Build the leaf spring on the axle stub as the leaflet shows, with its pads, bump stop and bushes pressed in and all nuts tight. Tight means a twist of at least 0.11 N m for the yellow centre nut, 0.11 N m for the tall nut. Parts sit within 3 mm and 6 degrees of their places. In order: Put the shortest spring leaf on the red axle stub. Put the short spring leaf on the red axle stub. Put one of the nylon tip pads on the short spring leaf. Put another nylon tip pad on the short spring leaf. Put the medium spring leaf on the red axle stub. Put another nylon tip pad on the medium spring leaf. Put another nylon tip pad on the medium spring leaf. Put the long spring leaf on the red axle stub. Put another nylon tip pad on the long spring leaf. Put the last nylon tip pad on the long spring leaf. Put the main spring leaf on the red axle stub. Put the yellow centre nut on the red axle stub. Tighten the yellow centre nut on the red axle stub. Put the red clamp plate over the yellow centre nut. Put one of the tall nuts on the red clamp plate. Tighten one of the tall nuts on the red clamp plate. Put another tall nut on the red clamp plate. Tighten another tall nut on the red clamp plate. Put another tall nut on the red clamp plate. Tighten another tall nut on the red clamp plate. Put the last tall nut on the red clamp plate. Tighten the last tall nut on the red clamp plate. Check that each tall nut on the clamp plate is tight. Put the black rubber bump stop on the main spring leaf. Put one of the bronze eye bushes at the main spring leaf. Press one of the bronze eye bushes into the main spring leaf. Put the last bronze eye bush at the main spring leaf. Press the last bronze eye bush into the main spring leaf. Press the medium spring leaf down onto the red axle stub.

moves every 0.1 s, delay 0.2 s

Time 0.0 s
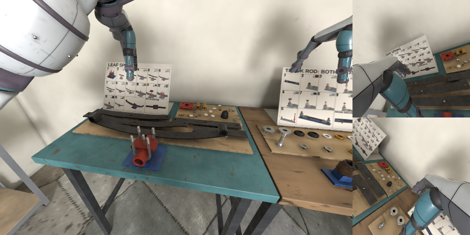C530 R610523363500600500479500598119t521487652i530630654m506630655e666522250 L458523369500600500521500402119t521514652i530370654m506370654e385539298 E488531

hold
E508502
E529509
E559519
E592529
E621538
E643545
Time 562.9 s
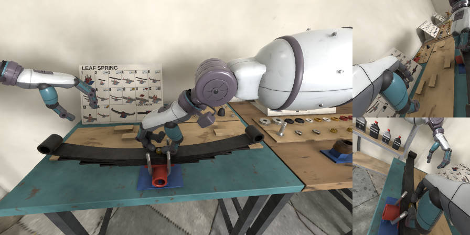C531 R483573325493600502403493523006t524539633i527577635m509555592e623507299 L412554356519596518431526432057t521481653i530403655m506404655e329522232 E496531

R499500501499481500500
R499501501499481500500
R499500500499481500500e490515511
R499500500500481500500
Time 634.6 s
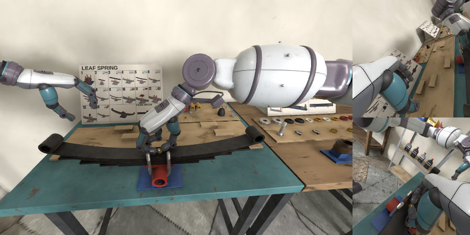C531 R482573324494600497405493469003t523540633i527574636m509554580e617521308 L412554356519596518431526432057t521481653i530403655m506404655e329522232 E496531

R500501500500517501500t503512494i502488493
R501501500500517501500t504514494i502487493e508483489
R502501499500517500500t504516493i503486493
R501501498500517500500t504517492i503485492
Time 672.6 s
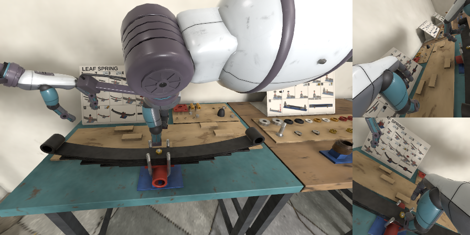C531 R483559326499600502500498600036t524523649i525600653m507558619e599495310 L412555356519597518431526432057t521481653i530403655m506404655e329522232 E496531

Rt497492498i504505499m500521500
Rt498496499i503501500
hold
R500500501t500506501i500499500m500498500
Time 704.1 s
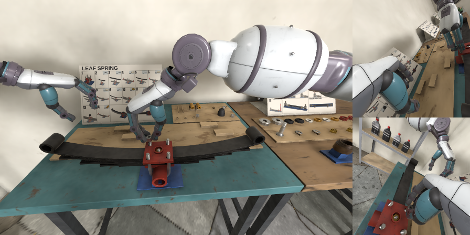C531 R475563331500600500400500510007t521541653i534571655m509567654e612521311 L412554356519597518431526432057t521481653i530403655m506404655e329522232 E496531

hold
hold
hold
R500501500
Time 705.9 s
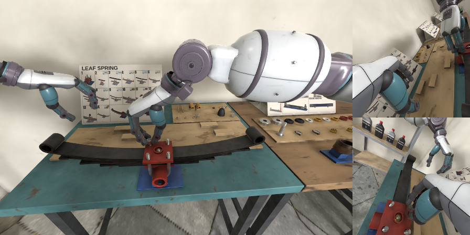C531 R475565331500600500403500525006t521542653i534570654m509567654e613521311 L412554356519597518431526432057t521481653i530403655m506404655e329522232 E496531

R499501500500540500500
R500501500501542500500
R500501500501543499500e470475510
R499501500500544499500
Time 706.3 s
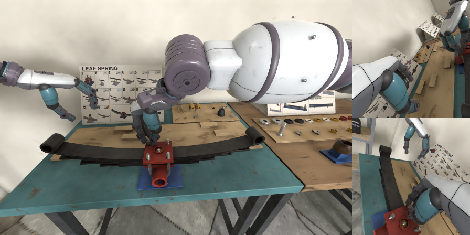C531 R475566331499600499432500573006t521542653i534570654m509567654e610513310 L412555356519597518431526432057t521481653i530403655m506404655e328522232 E496531

R499501500500545499500e454475514
R499502500501545499500
R499502500501545499500e447479512
R499501500500545499500
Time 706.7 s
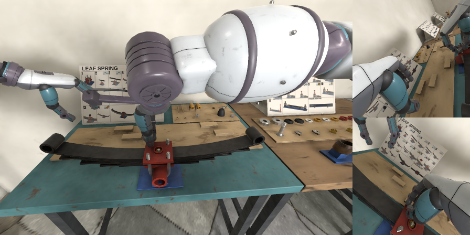C531 R475566331499600499489501599006t521542653i534570654m509567654e596504315 L412555356519597518431526432057t521481653i530403655m506404655e329522232 E496531

R499501501500545498500e447476505
R499501501500545498500e448463497
R499501500500546499500e452467495
R499502501500546499500e456470492
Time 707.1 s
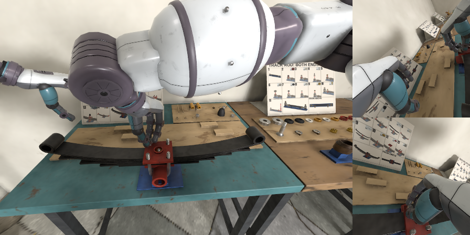C531 R475566330499600500551501586006t520542653i534570654m509567654e576496319 L412554356519597518431526432057t521481653i530403655m506404655e329522232 E496531

R499502501500539499500e465479493
R499501501500522499500
hold
hold
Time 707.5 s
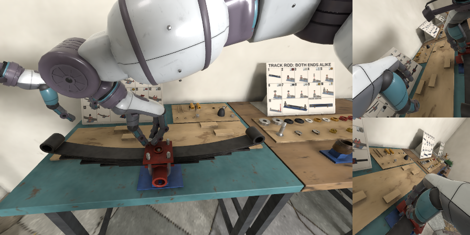C531 R475566331500600500590500543006t520542653i534570654m509568654e560483316 L412554356519597518431526432057t521481653i530403655m506404655e329522232 E496531

hold
Rt502510497i499494498m500496498
Rt500502500i500499500m500499500
Rt500499500i500501500m500501500
hold
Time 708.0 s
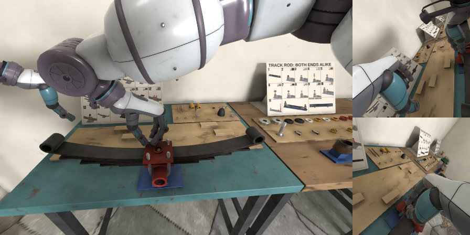C531 R475566331500600500591500541008t520541653i534571654m509568654e558483316 L412554356519596518431526432057t521481653i530403655m506404655e329522232 E496531

Rt500499500i500501500m500502500
Ri500501500
Rt500496500i500504500m500505500
Rt501494500i500508500m500511500
Ri499507500m500512500
Rt501498500i500504500m500507500
Rt501501500m500501500
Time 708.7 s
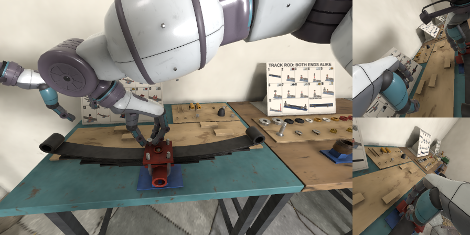C531 R475566331500600500591500541017t520537653i534575654m509574654e558483316 L412554356519597518431526432057t521481653i530403655m506404655e329522232 E496531

R500499500t501502500m500498500
R500499500500492500500
R500498500500471500500t500501500
R500498500500453500500e535499495
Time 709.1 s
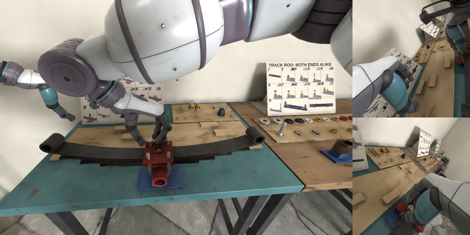C531 R475566331500600500591500541023t521536653i534579654m509580654e558483316 L412554356519597518431526432057t521481653i530403655m506404655e329522232 E496531

R501498499500446501500
R501499499500445501500e555509493
R501500499500444501500
R501500500500445501500e564522490
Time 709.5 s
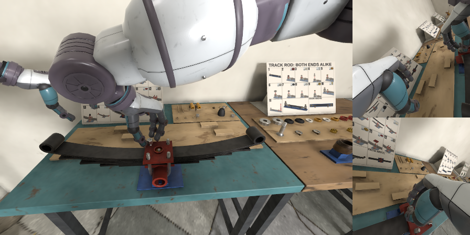C531 R475565331500600499555500584022t521537653i534579654m509579654e570483314 L412554356519596518431526432057t521481653i530403655m506404655e329522232 E496531

R501501500500447502500e563526488
R501500500500450502500
R501500500500454502500e548531489
R501500500499457502500
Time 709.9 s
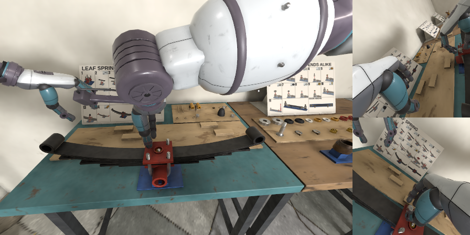C531 R475565331502600500479501598022t521537653i534579654m509579654e594491311 L412555356519596518431526432057t521481653i530403655m506404655e329522232 E496531

R500500500499459502500e530527493
R500500501499461502500
R500501501499463502500
R500501501499463501500e505526505
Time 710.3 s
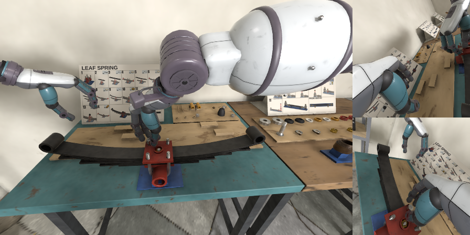C531 R475565330502600500425501566022t521537653i534579654m509579654e610502307 L412554356519596518431526432057t521481653i530403655m506404655e329522232 E496531

R499500501499463501500
R499499501499463501500
R500501501498462500500
R500501501498458500500e476528519
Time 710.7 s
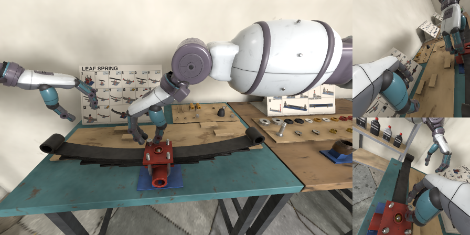C531 R475565331501600501402500517022t521537653i534579654m509579654e613513309 L412555356519596519431526432057t521481653i530403655m506404655e329522232 E496531

R499501500499454500500
R498500499499450499500e458521524
R498500499499447499500
R498500499499445498500e444511523
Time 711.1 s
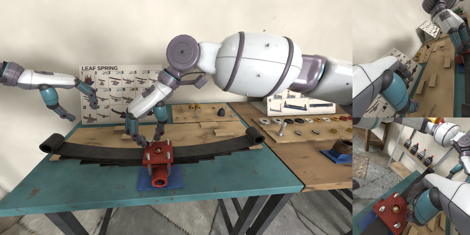C531 R475565331499600501409500459022t521537653i534579654m509579654e605525316 L412555356519597518431526432057t521481653i530403655m506404655e329522232 E496531

R499500500499444498500e441504520
R499500500500444498500e442499516
R498501499500444498500e446480511
R498500499500444498500e454452503
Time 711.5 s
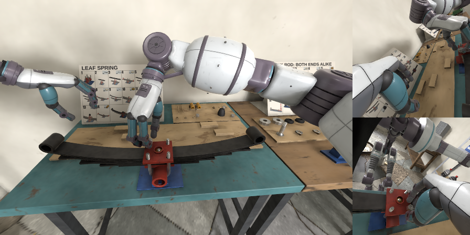C531 R475565331499600501465500406022t521537653i534579654m509579654e584530325 L412554356519597518431526432057t521481653i530403655m506404655e329522232 E496531

R499500499501445498500e457433496 Le500501500
R499499498501445498500e461426488
R501501498501448498500e468444488
R501500499501467498500
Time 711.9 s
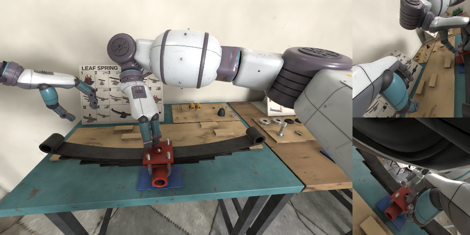C531 R475566331498600500543501410022t521537653i534579654m509579654e566515327 L412555356519597518431526432057t521481653i530403655m506404655e329522232 E496531

R501500500500487498500
Re497496499
hold
R499500500501500500500
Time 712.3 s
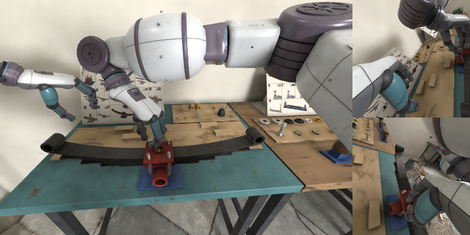C531 R475566331500600500581500442022t521537653i534579654m509579654e557502324 L412555356519596518431526432057t521481653i530403655m506404655e329522232 E496531

hold
R500500500
Rt500501500i500499500m500499500
R501500499t500504500i500496500m500496500
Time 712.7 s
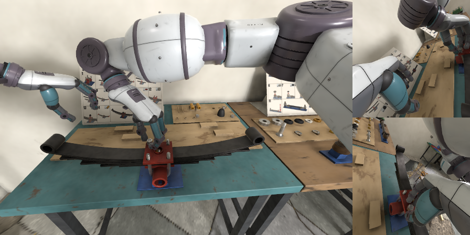C531 R475567331500600500581500442022t521537653i534579654m509579654e557501324 L412555356519597518431526432057t521481653i530403655m506404655e329522232 E496531

hold
Rt500504500i500496500m500496500
Rt500499500i500496500m500496500
Ri500496500m500496500
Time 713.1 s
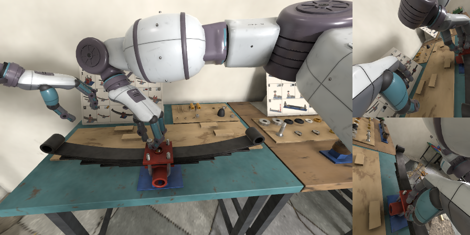C531 R475567330500600500581500442016t522539653i534576654m509576654e557501324 L412555356519597518431526432057t521481653i530403655m506404655e329522232 E496531

R500500499500504500500i500496500m500496500
R500500499500521500500i500496500m500496500e507500499
R500500500500539500500i499500500m500496500e516499498
R500500501500549501500m500496500e525499497
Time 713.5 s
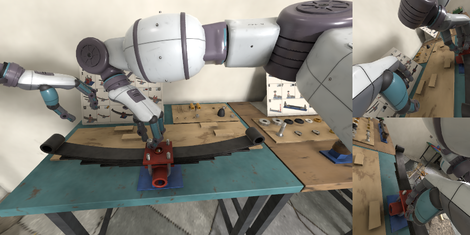C531 R475566330500600500580500440013t521538653i534572654m509572654e557501324 L412555356519597518431526432057t521481653i530403655m506404655e329522232 E496531

R500499501500552501500m500495500e533498495
R501500501499552501500t500505499i500497499m500498499
R501499501499551501500t501512497i499494498m500496497e548517496
R501500501499551501500t502518495i499491497m499493495e553526496
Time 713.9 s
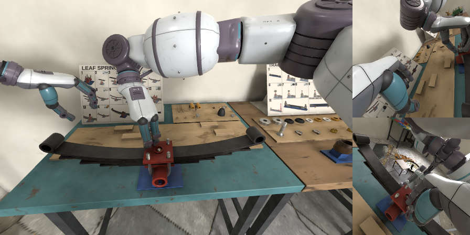C531 R475566330501600501528501404012t521538653i533572654m509569655e566499322 L412554356519596518431526432057t521481653i530403655m506404655e329522232 E496531

R501500500499552502500t502518495i498491497
R501500500500552502500m499493497e553497481
R501500499500552502500t503515495e549483475
R500499498500552501500
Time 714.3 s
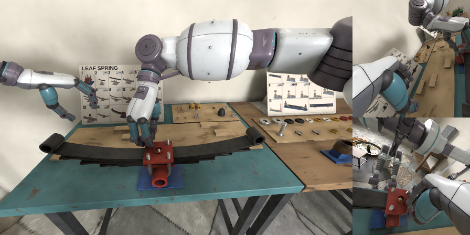C531 R475566330502600500456501410006t521542653i534570654m509567653e585506319 L412555356519596518431526432057t521481653i530403655m506404655e329522232 E496531

R500499499500551502500e536466468
R501499499501546502500
R501499498501541502500e512451466
R500499498501536501500
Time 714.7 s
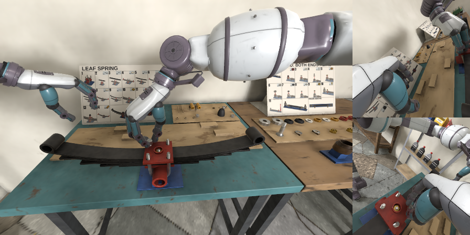C531 R475566330502600499406501465005t521542652i533569654m508566653e602495309 L412555356519596518431526432057t521481653i530403655m506404655e328522232 E496531

R500499498501530501500
R501499498501525501500e495469481
R501500498501523500500e502490492
R500500498501523500500e502498497
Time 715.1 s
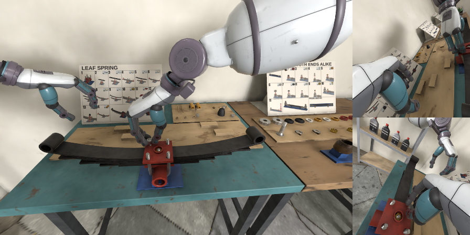C531 R475566330501600499401501517005t521542652i533569654m508566654e602474296 L412554356519596518431526432057t521481653i530403655m506404655e329522232 E496531

R500500498501525500500e500498498
R500500498500527500500e497498500
R500500498500528500500e496503505
R500500498501529500500e495512512
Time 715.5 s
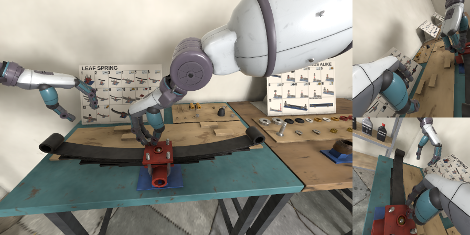C531 R475566330500600499413500550005t521542652i533570654m508567654e603472294 L412555356519597518431526432057t521481653i530403655m506404655e329522232 E496531

R500500498501535499500e490522522
R499500499501542499500e482529530
R499500499501546499500e471533535
R499500499501548499500e460532537
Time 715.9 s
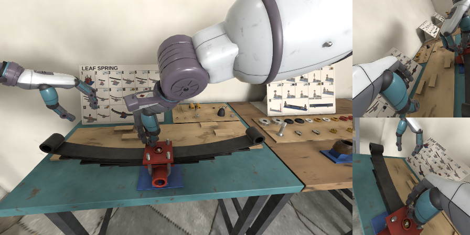C531 R475566330500600499443501582005t522543652i533570654m508567654e601477299 L412555356519597518431526432057t521481653i530403655m506404655e329522232 E496531

R499500499500550499500t501515496i498490497e450523533
R499500498500551499500
R499500498500551498500
R499501499500551498500e444491509
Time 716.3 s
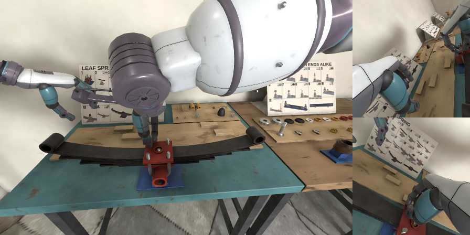C531 R475566330498600499509501600005t522543652i533570654m508566654e587489313 L412554356519597518431526432057t521481653i530403655m506404655e329522232 E496531

R499501499500551498500e447486503
R499501499500550498500e452479496
R499500500500535498500
R499500500500515498500
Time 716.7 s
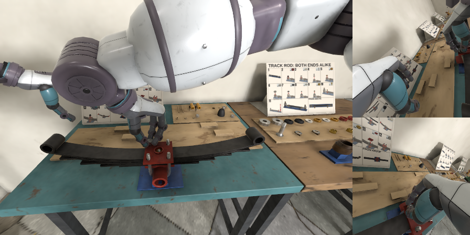C531 R475567330498600500574502567005t522543653i534570655m508567654e566487317 L412555356519597518431526432057t521481653i530403655m506404655e329522232 E496531

hold
hold
Rt500510497i499493497m500496498
Rt500504499i499497499m500498499
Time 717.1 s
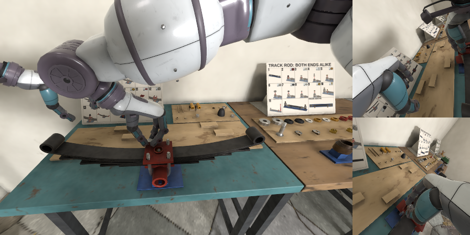C531 R475566330500600500591500541004t522543653i534570655m508567654e558483316 L412555356519597518431526432057t521481653i530403655m506404655e329522232 E496531

Rt500499500i500501500m500501500
hold
Ri500501500m500501500
Rt500499500m500501500
Rt500498500i499502500m500503500
Rt500493500i500507500m500509500
Ri499509499m501513500
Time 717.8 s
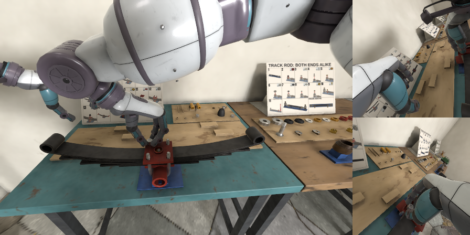C531 R475566330500600500591500541008t522541653i534572655m508568654e558483316 L412555356519597518431526432057t521481653i530403655m506404655e329522232 E496531

Rt500496500
Rt500500501i500502500m501504501
Rt500502500i500499500m500499500
R500499500500499500500m500498500
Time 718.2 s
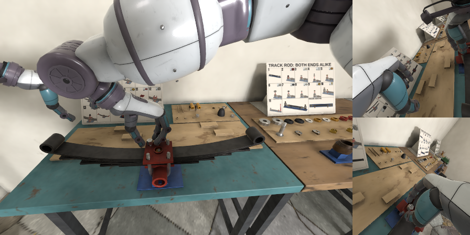C531 R475567330500600500591500541025t521535653i533581654m509580654e558483316 L412555356519597518431526432057t521481653i530403655m506404655e329522232 E496531

R500499500500482500500t500501500e511497497
R500498500500461500500
R501497499500448500500e542500494
R502498500500445501500
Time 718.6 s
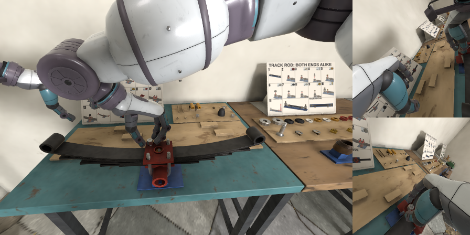C531 R475566330500600500583500556022t522537653i533580654m509579654e560482315 L412555356519596518431526432057t521481653i530403655m506404655e329522232 E496531

R501499500500444501500e560512492
R501500500500444501500
R500499500500446501500e564524489
R501499499500448502500
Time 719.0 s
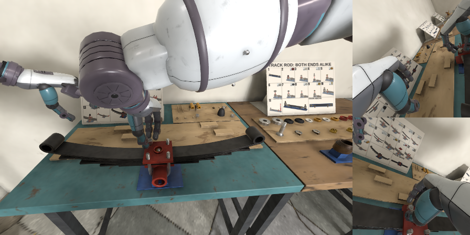C531 R475565330501600500517500598022t522537653i533580654m509579654e579484313 L412554356519596518431526432057t521481653i530403655m506404655e328522232 E496531

R501499499500451502500e553530489
R501500500500455502500
R501501501499458502500
R501502501499461502500e526527494
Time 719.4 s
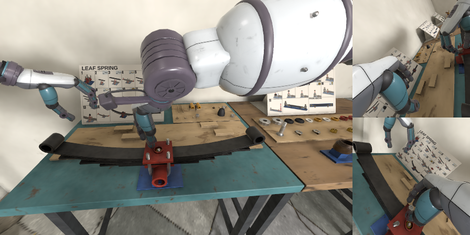C531 R475565330502600500447500585022t522537653i533580654m509579654e601495309 L412554356519596519431526432057t521481653i530403655m506404655e328523232 E496531

R500500501499462502500
R500500500499463501500
R500500501499463501500
R500501501499463501500e497528510
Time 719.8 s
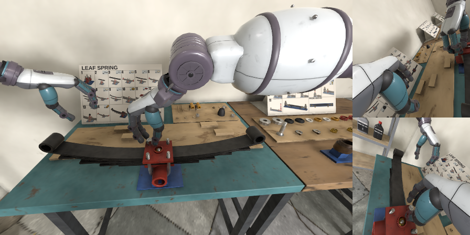C531 R475565330501600501410500543022t522537653i533580654m509579654e612505307 L412554356519596518431526432057t521481653i530403655m506404655e329522232 E496531

R500501501499463500500
R499500500499460500500
R499501499499457500500e474529520
R500501500499454500500
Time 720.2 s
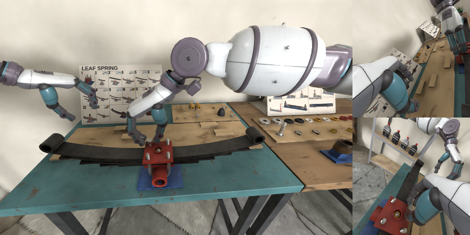C531 R475565330500600501400500491022t522537653i533580654m509579654e611516311 L412554356519597518431526432057t521481653i530403655m506404655e329522232 E496531

R500501501499450499500e455519524
R499501500499446498500
R498500500499444498500e443509522
R498500499499444498500e441503519
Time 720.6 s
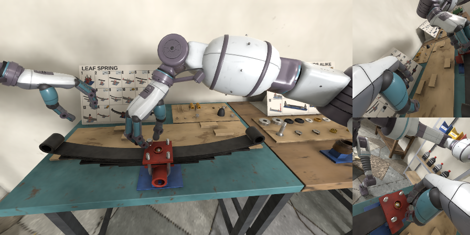C531 R475565330499600501429500429022t522537653i533580654m509579654e599527319 L412554356518597518431526432057t521481653i530403655m506404655e328522232 E496531

R499500499500444498500e443499515
R498501499500444498500e449479509
R498500500500444498500e454449502
R499501499501444498500e460431494 Le500501500
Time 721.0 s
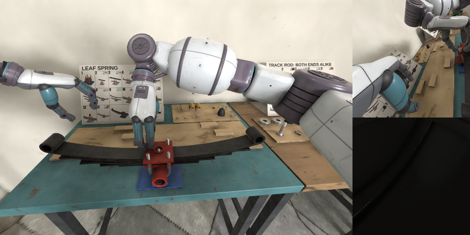C531 R475566330498600500503500400022t522537653i533580654m509579654e577531327 L412555356519597518431526432057t521481653i530403655m506404655e329522232 E496531

R500501498501445498500e465435489
R501499499501455498500i501501501e474447488
R502502499500476498500
R501500500501492499500
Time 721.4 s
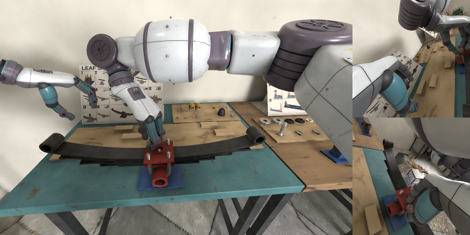C531 R475566330499600500573500432022t522537653i533579654m509579654e561507326 L412554356519596518431526432057t521481653i530403655m506404655e329522232 E496531

hold
hold
Rt500504500i500497500m500498501
Rt500505500i500495500m500496501
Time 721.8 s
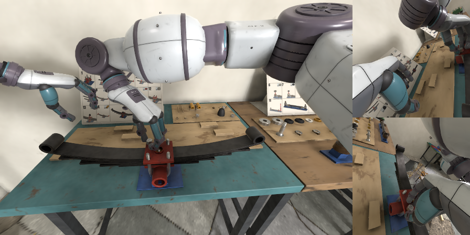C531 R475566330500600500581500442021t522537653i534579655m509579654e557502324 L412555356519597518431526432057t521481653i530403655m506404655e329522232 E496531

Rt500505500i500495500m500495500
Rt499500500i500494500m500494500
Ri500494500m500494500
Ri500494500m500495500
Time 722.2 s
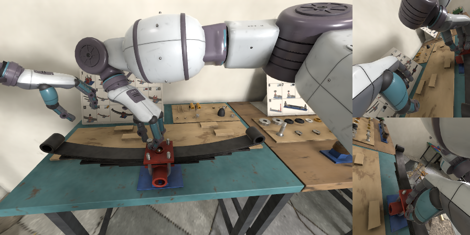C531 R475566330500600501581500442014t522540654i534574655m509575655e557502324 L412555356519596518431526432057t521481653i530403655m506404655e329522232 E496531

Ri499499500m500494500
Rm500494499
Rt501507499i499496499m500498499
Rt501512497i499493498m500498498
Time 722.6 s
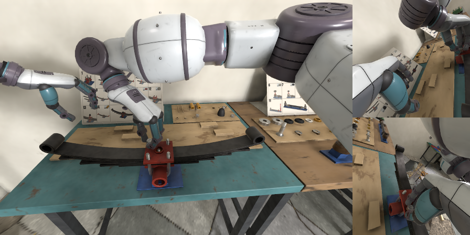C531 R475566330500600501581500442010t521538654i534570655m509568655e557502324 L412554356519597518431526432057t521481653i530403655m506404655e329522232 E496531

Rt501515496i499491497m499497497
hold
R500500500500509500500t501514496i498491497m499495498e503498499
R500500500500529500500t501515495i498491497e511498498
R500500500500545501500t502517495i498490497m500495498e520498498
